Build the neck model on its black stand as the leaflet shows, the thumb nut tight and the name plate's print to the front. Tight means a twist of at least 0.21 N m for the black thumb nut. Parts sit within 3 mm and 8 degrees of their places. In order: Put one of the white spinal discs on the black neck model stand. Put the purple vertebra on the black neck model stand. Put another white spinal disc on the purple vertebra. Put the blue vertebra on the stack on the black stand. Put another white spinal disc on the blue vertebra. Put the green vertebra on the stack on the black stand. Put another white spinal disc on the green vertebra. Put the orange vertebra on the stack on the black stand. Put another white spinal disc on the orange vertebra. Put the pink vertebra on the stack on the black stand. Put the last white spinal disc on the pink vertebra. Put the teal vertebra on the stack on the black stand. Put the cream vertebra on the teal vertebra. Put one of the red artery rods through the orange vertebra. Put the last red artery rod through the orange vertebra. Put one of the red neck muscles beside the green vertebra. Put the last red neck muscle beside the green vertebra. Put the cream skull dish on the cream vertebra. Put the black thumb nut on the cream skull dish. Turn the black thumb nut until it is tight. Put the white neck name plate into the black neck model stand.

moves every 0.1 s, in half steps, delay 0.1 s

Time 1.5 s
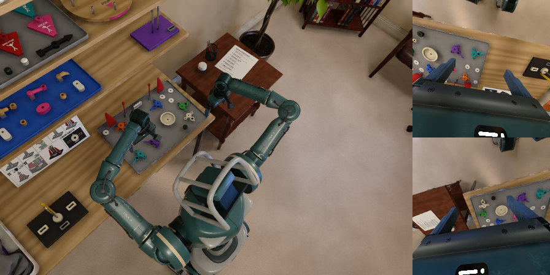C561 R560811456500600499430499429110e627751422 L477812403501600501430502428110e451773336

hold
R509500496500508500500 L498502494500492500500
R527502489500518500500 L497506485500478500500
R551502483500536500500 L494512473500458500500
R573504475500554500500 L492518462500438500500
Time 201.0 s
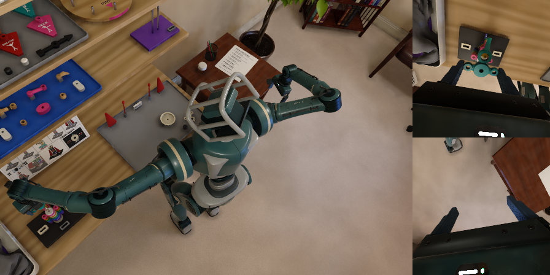C561 R651833500499600501461499592110e673744435 L382830336499600498567502574074e454763323

L511500496
L512502498500502500500
L509502496e510498492
L507502497e506502493
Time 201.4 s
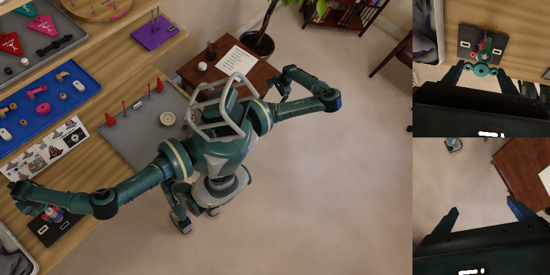C561 R651834500499600501461499592110e673744435 L384830335499600498567502574074e456761321

L504504499
L500508500
L498510501
L500512500
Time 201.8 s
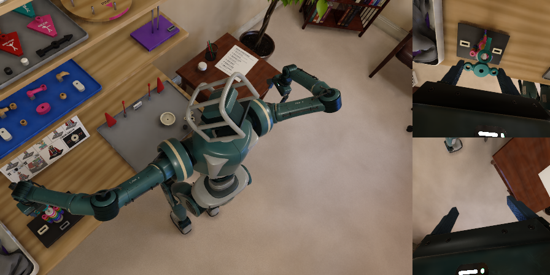C561 R651833500499600501461499592110e673744435 L384831335499600498568502574074e456762321

L500512500
L501512502
L500510500
L500510500
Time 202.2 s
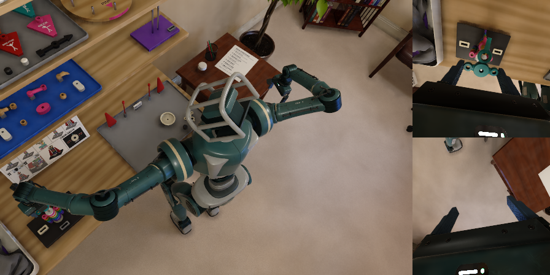C561 R651833500499600501461499592110e673744435 L385834335499600498567502574074e456762321

L500512500
L502512499
L500510500
L500506500
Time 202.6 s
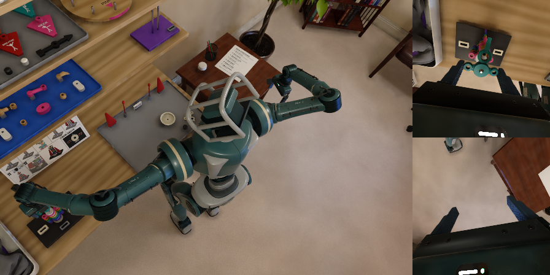C561 R651833500499600501461499592110e673744435 L385836335499600498567502574074e456763321

L500504500
hold
hold
L500512500500500500506
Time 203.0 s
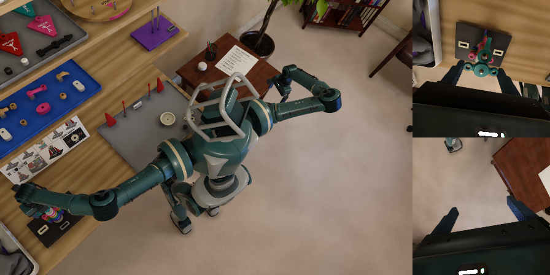C561 R651833500499600501461499592110e673744435 L385837335499600498567502574074e456763321

L500524500
L500534500
L500538500
L500536500
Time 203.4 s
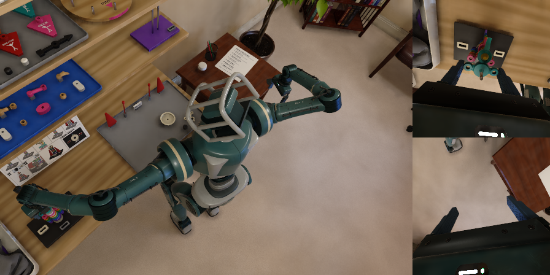C561 R651833500499600501461499592110e673744435 L385842335499600498568502574075e455764321

L500528500
L500516500
hold
hold
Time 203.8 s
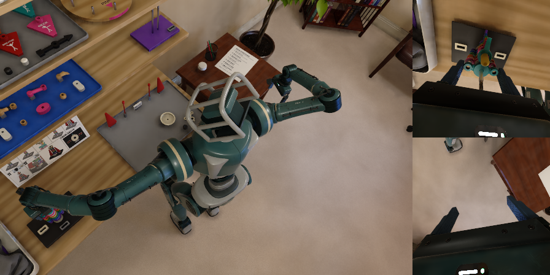C561 R651833500499600501461499592110e673744435 L385847335499600498568502574075e454766322

hold
L500500500500500500514
L500500500500500500512
hold
hold
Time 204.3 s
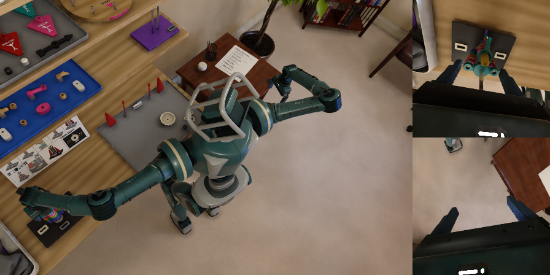C561 R651833500499600501461499592110e673744435 L385847335499600499568502574087e454766322

L508494493
L524482478500502500500
L536472471503516503500
L543470473509540507500
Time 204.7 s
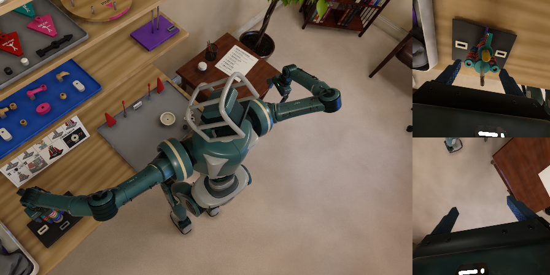C561 R650833500499600501461499592110e673744435 L388845332499600499569502573087e458762319

L542478480514560510500
L537484486519572510500e552502457
L537490497520576507500e545514462
L542492503518576504500e537518469
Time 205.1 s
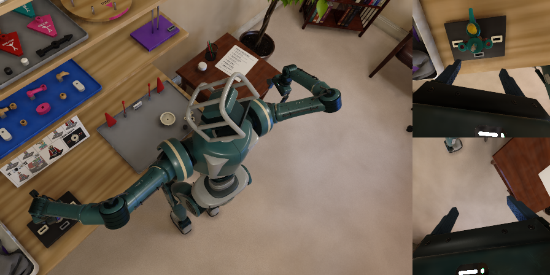C561 R651833500499600501461499592110e673744435 L396841328494599509591502542087e467759312

L553496521515576501500e531516475
L567500543513578500500
L577508567508572499500
L582514587504562499500
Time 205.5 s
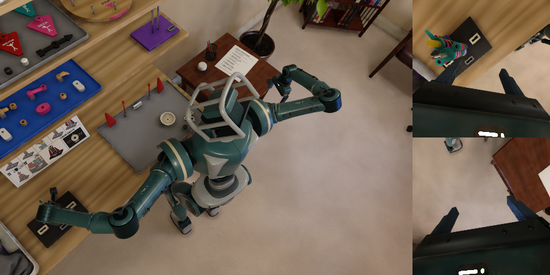C561 R651833500499600501461499592110e673744435 L410840333503597523598502480087e476762306

L582518599500550500500
L582518604496542501500
L578518605494538502500e488494509
L576520606494536502500e474504512
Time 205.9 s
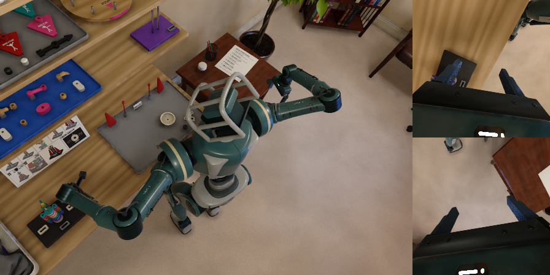C561 R651833500499600501461499592110e673744435 L428844354510598519584502446087e476759307

L575520604496536501500
L577520603497536503500
L577520603497536503500
L575520604497534503500
